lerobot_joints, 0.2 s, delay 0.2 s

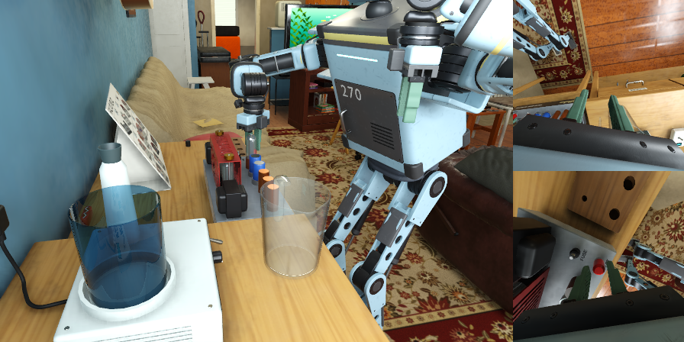R joints 92 43 -83 122 -105 92 143, 396 -166 98, 0 0 -100, -91 -41 0, 30. L joints 129 78 -78 127 -68 111 -162, 331 361 333, 0 0 -100, 57 82 0, 38. Torso joints 449. Base. Camera 869 819 496, -41 -82 -40, -90 44 1
{"right_j1.pos": 92.3, "right_j2.pos": 43.4, "right_j3.pos": -83.0, "right_j4.pos": 121.7, "right_j5.pos": -105.3, "right_j6.pos": 91.8, "right_j7.pos": 143.0, "right_grip.pos": 27, "left_j1.pos": 129.3, "left_j2.pos": 78.2, "left_j3.pos": -78.0, "left_j4.pos": 127.2, "left_j5.pos": -68.3, "left_j6.pos": 110.9, "left_j7.pos": -161.5, "left_grip.pos": 35, "t1.pos": 449.5, "forward.pos": 0.0, "left.pos": 0.0, "turn_left.pos": 0.0}

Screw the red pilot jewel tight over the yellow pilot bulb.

{"right_j1.pos": 95.6, "right_j2.pos": 43.5, "right_j3.pos": -86.8, "right_j4.pos": 121.6, "right_j5.pos": -104.0, "right_j6.pos": 89.4, "right_j7.pos": 88.7, "right_grip.pos": 27, "left_j1.pos": 129.4, "left_j2.pos": 78.2, "left_j3.pos": -77.9, "left_j4.pos": 127.2, "left_j5.pos": -68.2, "left_j6.pos": 111.0, "left_j7.pos": -161.5, "left_grip.pos": 35, "t1.pos": 449.2, "forward.pos": 0.1, "left.pos": 0.0, "turn_left.pos": 0.0}
